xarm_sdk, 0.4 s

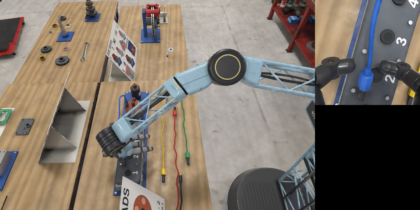R 943 -6 968, 3 -38 -93, -95 -29 8, 38, tips 0 -32 158, 30 125 157, 0 29 160, -30 125 157. Camera 721 516 1928, 6 -64 -77, -100 -6 -3
arm.set_servo_cartesian([943.2, -6.5, 967.6, 174.8, -21.7, -71.2])
arm.set_gripper_position(209)
arm.move_thumb(0.0, -31.5, 157.6)
arm.move_index(30.3, 124.8, 156.8)
arm.move_middle(0.0, 29.3, 160.0)
arm.move_ring(-30.3, 124.8, 156.8)

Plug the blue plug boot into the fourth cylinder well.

arm.set_servo_cartesian([937.2, 9.3, 969.3, 170.8, -18.5, -77.0])
arm.move_thumb(0.0, -31.4, 157.6)
arm.move_index(30.3, 124.3, 157.6)
arm.move_middle(0.0, 29.1, 159.9)
arm.move_ring(-30.3, 125.1, 157.2)
